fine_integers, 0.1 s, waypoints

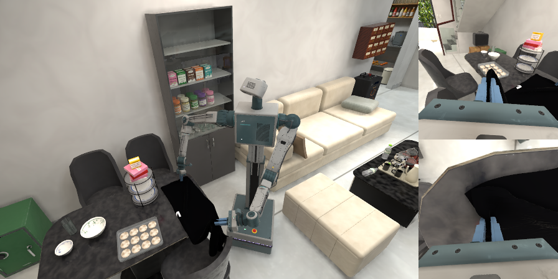R 156 -660 776, 20 -10 -98, 70 71 7, 11. L 727 -141 1081, 17 -96 -21, -98 -18 0, 6. Camera 1448 114 2162, -79 -28 -55, -29 96 -8
15577,-65976,77552,11118,26990,-272,1058,72672,-14123,108135,15105,-12645,12170,616

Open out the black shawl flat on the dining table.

15202,-66399,78558,11107,26962,-1174,699,72672,-14077,108202,15057,-12602,12213,682
